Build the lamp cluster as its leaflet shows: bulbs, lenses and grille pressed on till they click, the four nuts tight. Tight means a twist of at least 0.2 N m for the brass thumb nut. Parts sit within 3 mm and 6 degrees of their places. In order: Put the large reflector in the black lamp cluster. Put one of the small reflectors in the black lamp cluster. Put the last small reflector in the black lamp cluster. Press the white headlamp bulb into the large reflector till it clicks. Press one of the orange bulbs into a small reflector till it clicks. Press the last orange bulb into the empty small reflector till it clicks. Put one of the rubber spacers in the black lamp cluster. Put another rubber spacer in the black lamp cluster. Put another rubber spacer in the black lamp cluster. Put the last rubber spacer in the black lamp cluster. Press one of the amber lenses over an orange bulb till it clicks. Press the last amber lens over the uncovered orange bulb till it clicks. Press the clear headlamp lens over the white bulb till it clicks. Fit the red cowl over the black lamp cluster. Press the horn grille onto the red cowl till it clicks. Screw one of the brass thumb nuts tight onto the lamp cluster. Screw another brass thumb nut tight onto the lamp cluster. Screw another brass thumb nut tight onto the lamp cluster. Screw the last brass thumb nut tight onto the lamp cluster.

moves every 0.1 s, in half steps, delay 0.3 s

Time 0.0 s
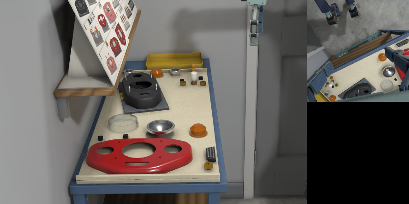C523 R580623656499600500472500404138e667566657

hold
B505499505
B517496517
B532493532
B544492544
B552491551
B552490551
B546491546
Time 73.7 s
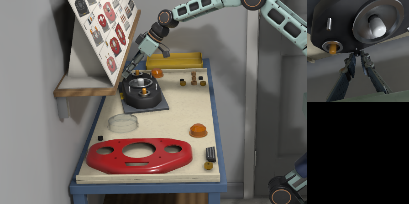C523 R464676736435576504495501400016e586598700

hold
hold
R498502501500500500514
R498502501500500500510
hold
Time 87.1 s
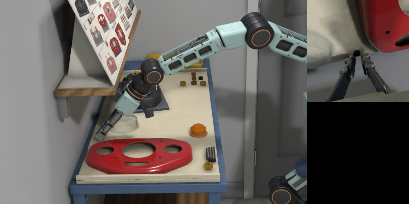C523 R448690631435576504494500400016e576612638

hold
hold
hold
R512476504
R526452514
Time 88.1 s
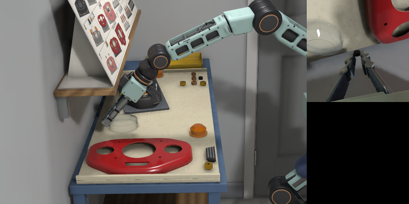C523 R455678637435576504493500400016e582602640

R519500605499504498500
R526498605501506497500
R530494600
R538488597500504500500
R542484598500506500500
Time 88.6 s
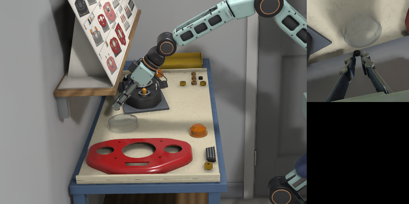C523 R461677664435576507489500401016e587592654

R545482593
R545480594499504498500
R542480598499506498500
R540480598
R536480600500504500500
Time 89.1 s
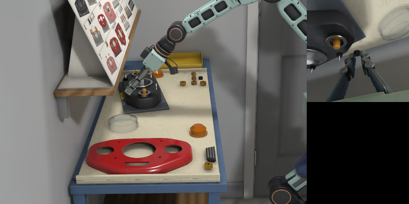C523 R472673690436576510485500401016e594584668

R535482600500504500500e525490542
R532486599500504500500
R533488601500506500500
R531494597
R530500587500504500500
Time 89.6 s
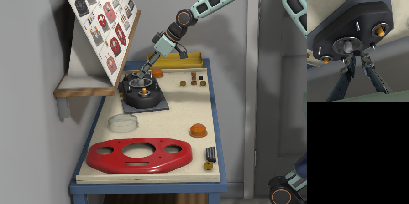C523 R483668717436576513481500402016e602579682

R524514564
R514522535
R505518515
hold
hold
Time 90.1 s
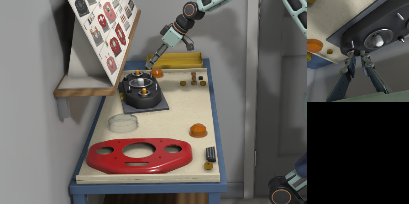C523 R490669739437576514478500403016e606580693

hold
R500508500
R500516500
R499524498
R500528500
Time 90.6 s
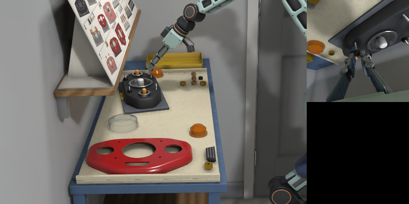C523 R490670740437576515477500403016e605580694

R498528501
R500524500
R500514500
hold
hold
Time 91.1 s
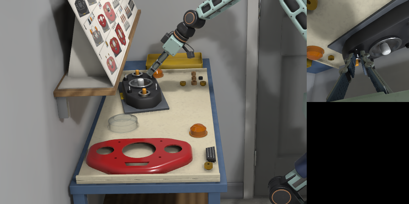C523 R490677740437576515477500403016e604582696

R500500500500500500515
R500500500500500500510
hold
hold
hold
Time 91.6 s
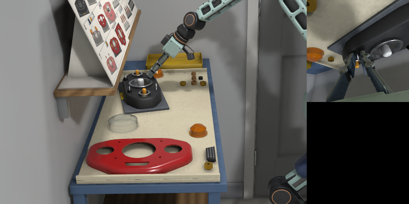C523 R490678740437576515477500403019e603583697

hold
R508480497
R516460497500500500504
R528454501500500494500
R539462510497500484510
R559472524494500477500
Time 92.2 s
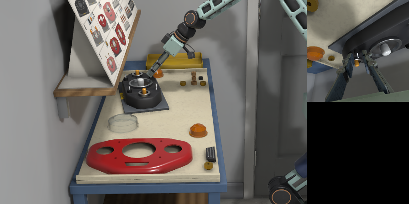C523 R491676740437576515477500403026e604582697

R579480538491500469506
R587492544492500465500
R588500548492500465500
R588506548492502465500
R589508550492502465500
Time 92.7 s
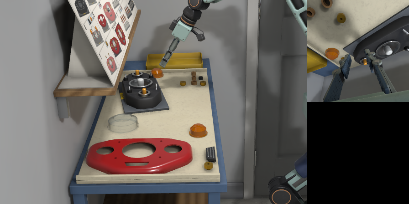C523 R507667746453587511478500403042e609578693

R586514542492500465500
R589522537492500465500
R578532530493500467500
R560540520493500473500
R533546510496500482500
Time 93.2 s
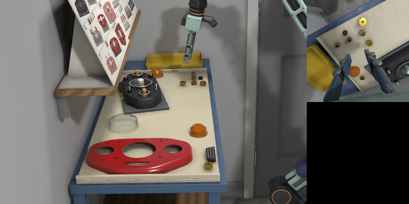C523 R531669757483598505477500403042e608580698

R514546504
R502528499
R500510500
hold
hold
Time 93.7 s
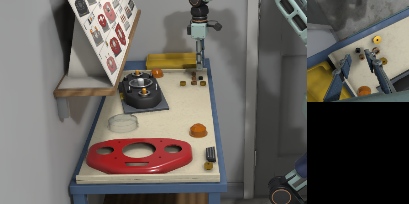C523 R542680761500600500477500403042e603586703

R500518500
R500534500
R497542499
R499542498
R500532500
R501522502
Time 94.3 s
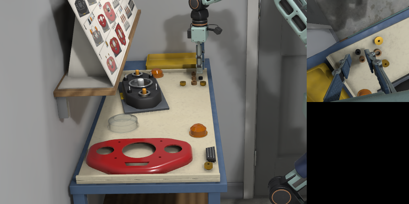C523 R541684761499600501477501403042e602587704

R500512500
hold
hold
R500498500500500500466
hold
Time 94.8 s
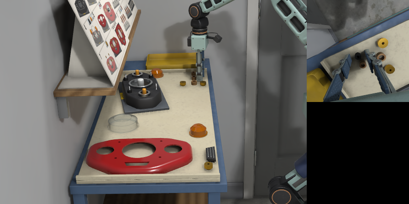C523 R541692761500600501477500403042e600589705

hold
hold
hold
hold
hold
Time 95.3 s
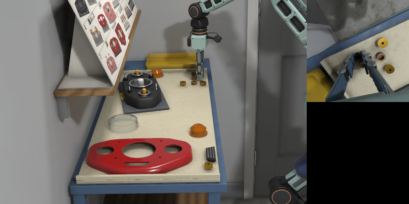C523 R541692761499600501477501403017e600589705

R500490500
R500480500
R500482500
hold
hold
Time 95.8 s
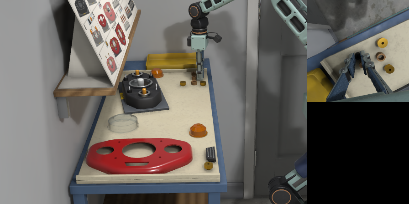C523 R541691761499600501477500403016e600588705

R489484487
R476468472
R458462451
R443466433
R437470427
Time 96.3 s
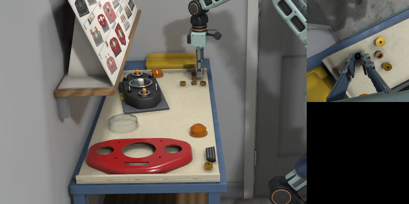C523 R540687760499600500477500403016e601587704

R433472423
R433474423
R431474422
R433470423
R433470423
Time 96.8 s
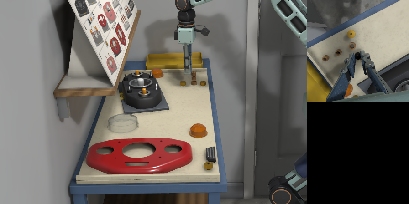C523 R526678743500600501477501403016e597587696

R434470425
R435474427
R437482427
R440496430
R458514451
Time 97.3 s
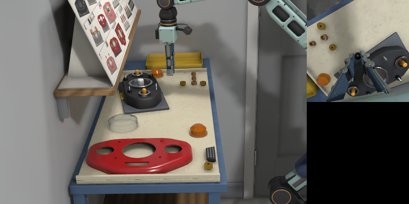C523 R507670722500600501477501403016e588592689

R476524474
R490518491
hold
hold
hold
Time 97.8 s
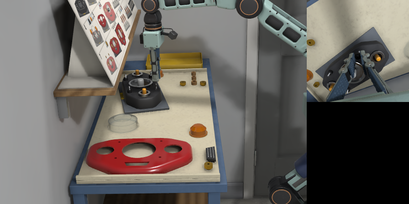C523 R495670707500600501477501403016e579600684

R500508500
R500516500
R498524501
R498528501
R500530500
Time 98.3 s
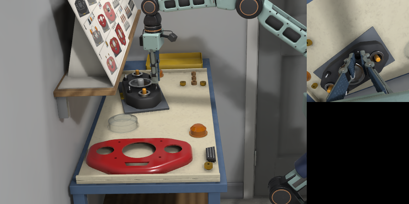C523 R494672707499600500477500403016e579600684

R500526500
R500514500
hold
hold
R500502500500500500514
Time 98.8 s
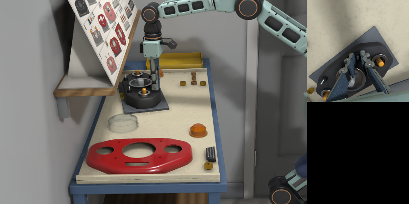C523 R494679707499600500477500403016e578601684

R500502500500500500510
hold
R500500500
hold
hold
